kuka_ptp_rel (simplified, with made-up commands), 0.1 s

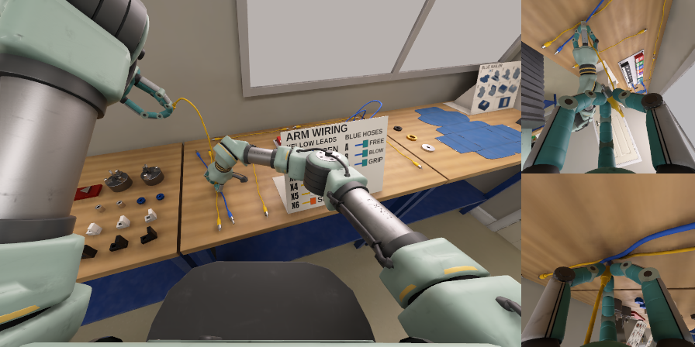R joints 77 -5 -91 64 -127 68 94, 577 186 33, 24 38 -89, -76 64 6, 8, tips 0 -13 144, 10 6 143, -10 6 143. L joints 126 -10 117 79 34 133 -86, 569 260 353, 21 -61 -76, 95 32 0, 7, tips 0 15 146, 7 -7 142, -5 -8 142. Torso joints 392. Base. Head 0 46. Camera 108 2 578, 69 0 -72, 0 -100 0

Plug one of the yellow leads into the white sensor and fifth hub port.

R: GRIP(13.0)
R: SET_thumb({thumb_x 0.0, thumb_y 2.9, thumb_z -2.6})
R: SET_index({index_x -3.5, index_y -1.8, index_z -4.2})
R: SET_middle({middle_x 3.3, middle_y -1.8, middle_z -3.9})
L: GRIP(6.1)
